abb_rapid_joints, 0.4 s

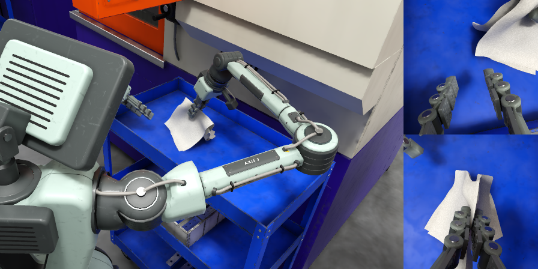R joints 118 73 -110 103 104 -69 -10, 580 -330 826, 35 28 -89, 62 -79 0, 3. L joints 72 12 -64 91 66 -72 32, 599 -169 800, 29 -58 -76, -68 -69 26, 40. Torso joints 203. Camera -370 -254 1450, 80 -9 -60, -4 -99 10
T_ROB_R: MoveAbsJ [118.0,72.9,-109.9,102.8,103.8,-68.9,-9.9], vmax, fine, tool0;
T_ROB_R: g_MoveTo 3.3;
T_ROB_L: MoveAbsJ [72.4,11.7,-63.6,91.1,66.2,-72.1,32.1], vmax, fine, tool0;
T_ROB_L: g_MoveTo 40.0;
Set_torso [203.2];

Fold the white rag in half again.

T_ROB_R: MoveAbsJ [120.9,71.2,-108.4,104.0,102.6,-74.6,-1.2], vmax, fine, tool0;
T_ROB_R: g_MoveTo 0.0;
